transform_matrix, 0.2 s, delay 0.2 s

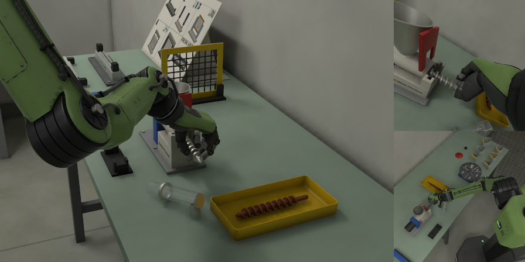R 417 -420 78, 14 1 -99, 67 -74 8, 15, tips 15 31 125, 24 61 126, 6 61 125, -10 41 58. Camera -498 -746 615, 84 30 -45, 34 -94 1
matrix: 0.734 0.665 0.138 0.417 0.671 -0.742 0.012 -0.420 0.111 0.083 -0.990 0.078; gripper: 0.015; thumb: 0.015 0.031 0.125; index: 0.024 0.061 0.126; middle: 0.006 0.061 0.125; ring: -0.010 0.041 0.058

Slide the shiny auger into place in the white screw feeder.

matrix: 0.737 0.668 0.108 0.419 0.672 -0.741 -0.001 -0.419 0.079 0.073 -0.994 0.082; gripper: 0.000; thumb: 0.018 0.056 0.116; index: 0.021 0.047 0.121; middle: 0.005 0.051 0.120; ring: -0.010 0.042 0.056
